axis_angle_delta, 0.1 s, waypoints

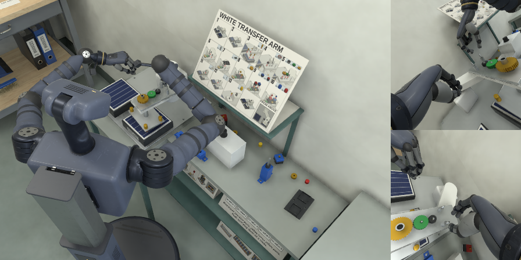R 596 -99 1016, 3 1 -100, 100 8 3, 21, tips 15 29 124, 23 65 126, 7 65 125, -10 40 65, -22 40 59. L 652 83 987, 20 -48 -86, -32 79 -52, 0, tips 15 -41 124, 23 -50 125, 7 -50 125, -10 -41 61, -22 -40 55. Base. Camera -496 -497 2101, 61 15 -78, 22 -98 -2

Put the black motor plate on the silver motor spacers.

right position: 0.0 0.0 0.0; gripper: 2.2; thumb: 0.0 0.0 0.0; index: 0.0 0.1 0.0; middle: 0.0 0.0 0.0; ring: 0.0 0.0 0.1; little: 0.1 0.0 0.1
left position: 0.0 0.0 0.1; rotation: 0.15 0.81 0.56 0.2; thumb: 0.0 -0.4 -0.1; index: -0.1 0.2 -0.1; middle: 0.0 0.2 -0.1; ring: 0.0 0.0 0.1; little: 0.0 0.0 0.0
base: 0.0 0.0 0.1
